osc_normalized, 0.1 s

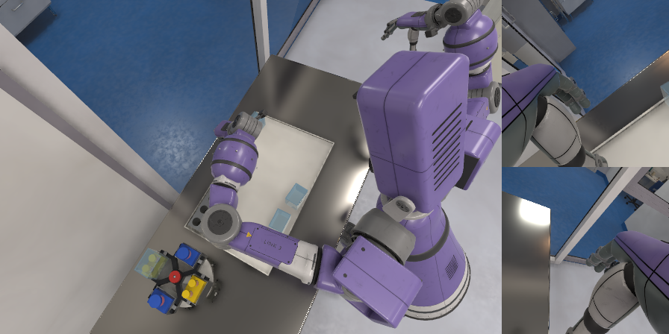R 323 -517 283, 0 -1 -100, 96 -27 0, 96, tips 15 -12 123, 21 106 124, 4 106 125, -12 107 122. L 597 40 146, -1 0 -100, -100 -9 1, 66, tips 15 -6 124, 24 -87 125, 7 -87 125, -10 -40 66. Base. Camera 150 319 1030, 34 -25 -91, -76 -64 -11

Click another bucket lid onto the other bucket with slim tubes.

[0.000, 0.000, 0.000, 0.000, 0.000, 0.000, -1.00, 0.000, 0.000, 0.000, 0.000, 0.000, 0.000, 0.000, 0.000, 0.000, 0.000, 0.000, 0.000, 0.034, -0.168, -0.036, -0.006, 0.000, -0.010, -0.38, 0.000, 0.000, 0.000, 0.000, 0.000, 0.000, 0.000, 0.000, 0.000, 0.000, 0.000, 0.000, 0.000, 0.000, 0.000]
